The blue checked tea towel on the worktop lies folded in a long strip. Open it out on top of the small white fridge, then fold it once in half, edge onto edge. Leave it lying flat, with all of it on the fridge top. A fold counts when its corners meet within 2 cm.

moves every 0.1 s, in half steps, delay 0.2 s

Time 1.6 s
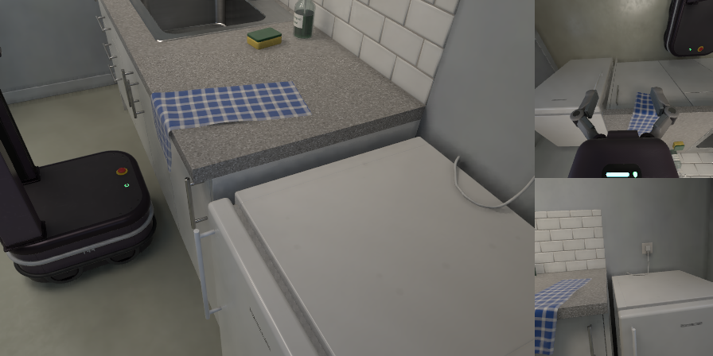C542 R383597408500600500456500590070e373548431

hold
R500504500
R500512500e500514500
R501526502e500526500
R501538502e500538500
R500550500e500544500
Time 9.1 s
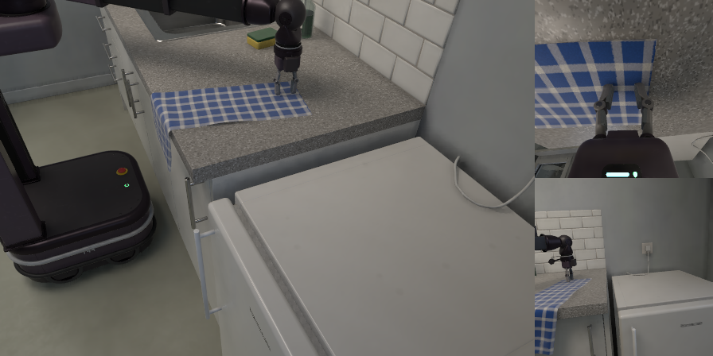C542 R515638491500600500597500524030e491589499

hold
R503504500500500503496
hold
hold
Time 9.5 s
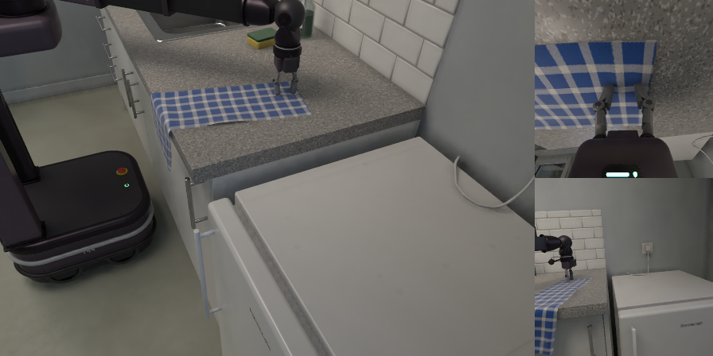C542 R514638491501600500597499524031e491590499

R502504499501500502490
R502504499501500502490
R503506500500500503490
R506506501500500503490
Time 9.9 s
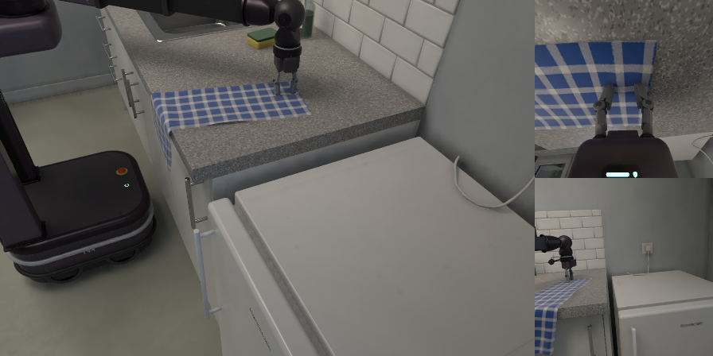C542 R514638491501600501597499524028e491590498

R506506501498500501490
R504506499498500501490
R504506499501500502491
R504506499501500502494
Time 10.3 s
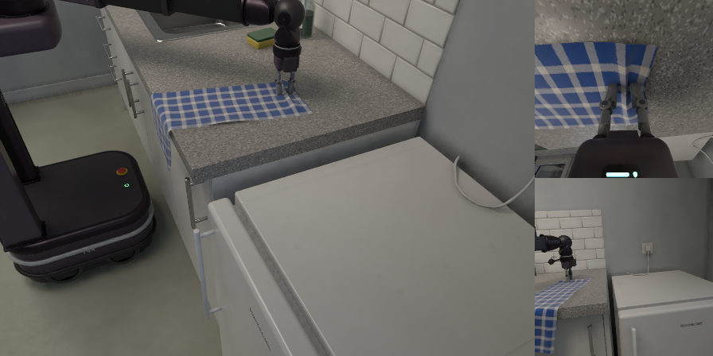C542 R514638491501600500597499524017e491590499

R504506499500500503495
hold
hold
hold
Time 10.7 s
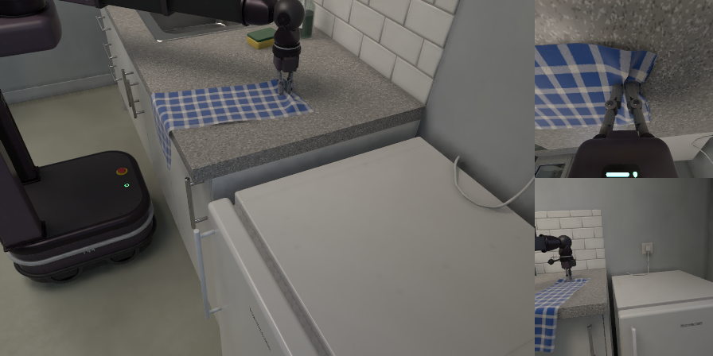C542 R514638491500600500597500524005e491590499

hold
hold
R510506499502502490500
R520504502505502478500
R545500510509502464500
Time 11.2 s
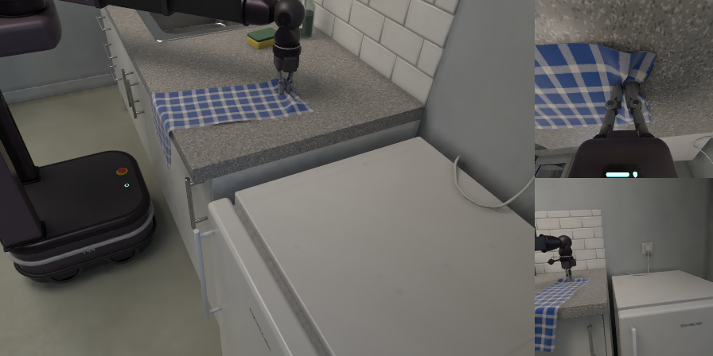C542 R514638491501600500597499524005e491590499

R571494519510504455500
R592492530507506465490
R603490536503506479500
R609492537503508487500
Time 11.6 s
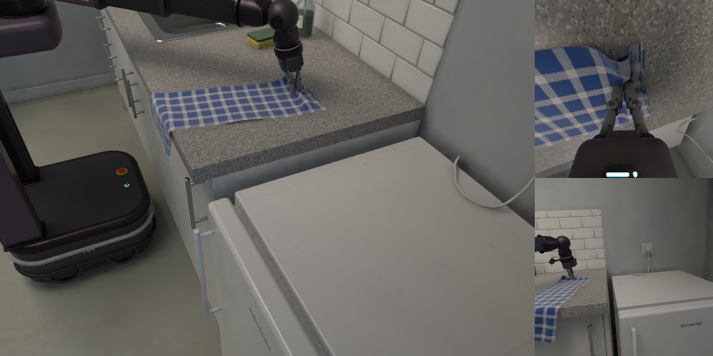C542 R523637494525597506594474520003e487590498

R609492534502508490500
R607494528501510492500
R606494521501514492500
R602492501501520489500
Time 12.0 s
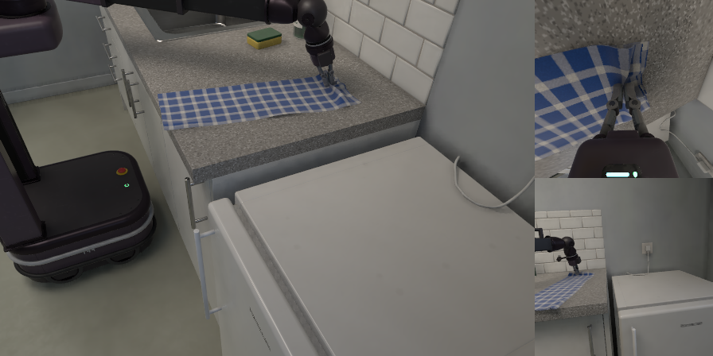C542 R547636501534594505593466515002e504590504

R593490474501526486500
R572486440499534480500
R551480414498538476500
R533480399496538477500
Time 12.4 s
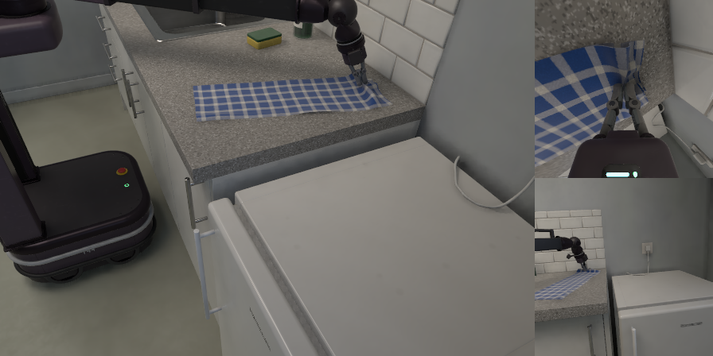C542 R567634499542591500591458499002e521590506

R521482394495538481500
R501486395494534487500
R480488392495530488500
R467490392497528490500
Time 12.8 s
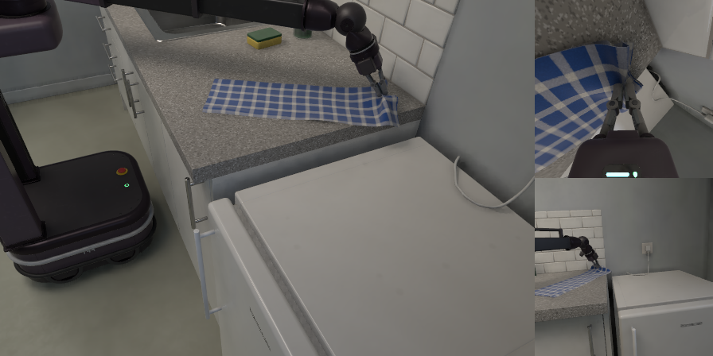C542 R574631478553583484580445476002e525590494

R466492393496530493500
R467494398499530496500
R466496396499532498500
R463498396497534500500
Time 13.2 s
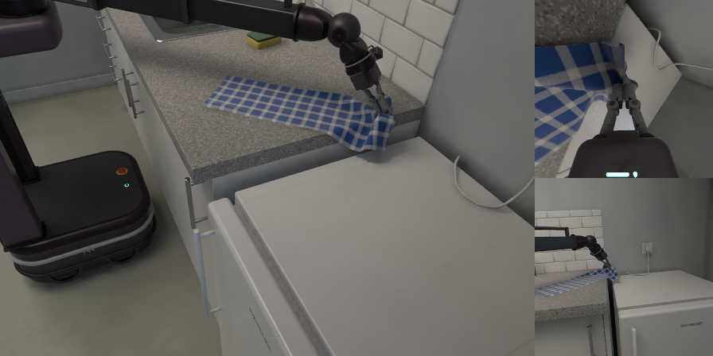C542 R568629455553580471570440461002e519590480

R462498399497532500500
R462500399497532500500
R465498402500532500500
R471498418500526500500
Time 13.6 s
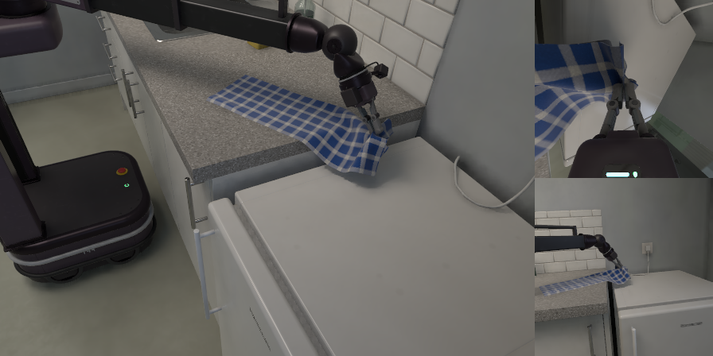C542 R560628433545579459558439447002e516590465

R480500441500518500500
R489498471498510501500
hold
hold
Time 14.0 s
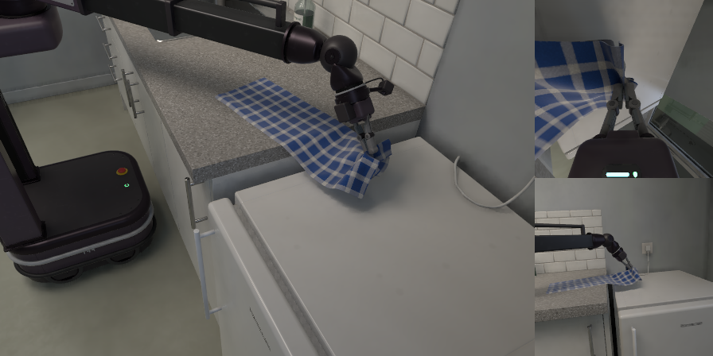C542 R555628417538579452548439437002e514590453

R501500502
hold
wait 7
R501508502508500504500
R502518506517502512500
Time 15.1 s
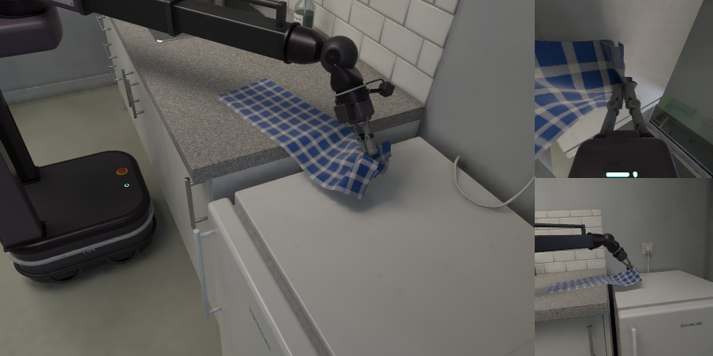C542 R554628417537579451548439438002e514590452

R503530510527502519500
R504534515533502524500
R502532514536502525500
R502526514537502526500
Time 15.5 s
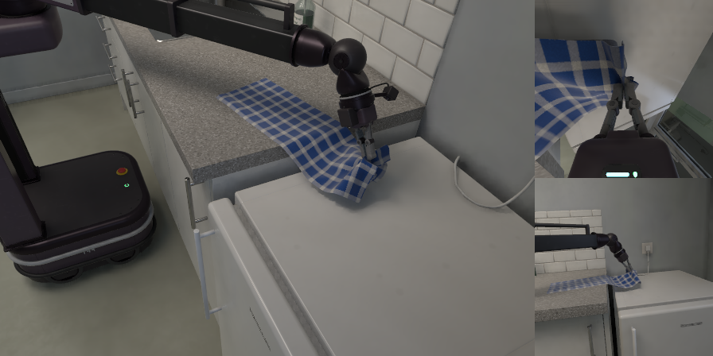C542 R555633418528588462553453429002e518590449

R503520516537502526500
R504514515536502527500
R503508510529502523500
R504502507521502516500
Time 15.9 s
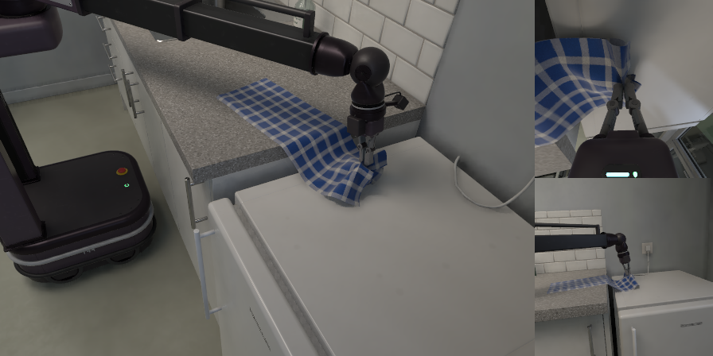C542 R555638422510599487558484420002e527590440

R501500504512500508500
hold
hold
hold
